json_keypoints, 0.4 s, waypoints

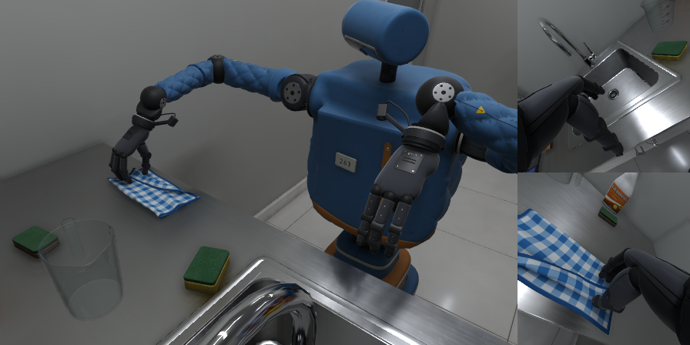R 505 -528 20, -1 -1 -100, 100 -7 -1, 37, tips 17 20 124, 26 73 125, 6 74 125, -15 74 121. L 472 175 167, 0 0 -100, -100 0 0, 96, tips 17 13 122, 29 -106 123, 6 -107 125, -18 -107 121. Camera 994 329 563, -67 -55 -51, -63 78 -1
{"right": {"points": [506.0, -527.2, 140.3, 476.4, -525.9, 20.5, 533.4, -530.0, 20.0], "thumb": [17.2, 19.7, 123.7], "index": [25.9, 73.0, 125.2], "middle": [5.6, 73.7, 125.0], "ring": [-15.0, 73.7, 121.5]}, "left": {"points": [471.8, 174.3, 286.9, 413.6, 174.4, 167.0, 529.6, 174.7, 166.8], "thumb": [16.9, 12.6, 122.0], "index": [29.1, -106.0, 123.5], "middle": [5.6, -106.9, 124.6], "ring": [-18.0, -107.0, 121.0]}}

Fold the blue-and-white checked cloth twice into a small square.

{"right": {"points": [505.3, -527.6, 133.3, 476.7, -525.8, 13.4, 532.8, -529.9, 13.2], "thumb": [17.2, 20.7, 123.7], "index": [26.0, 73.0, 125.2], "ring": [-14.9, 73.7, 121.4]}, "left": {"points": [473.0, 174.6, 286.9, 414.8, 174.6, 167.0, 530.8, 174.8, 166.8]}}
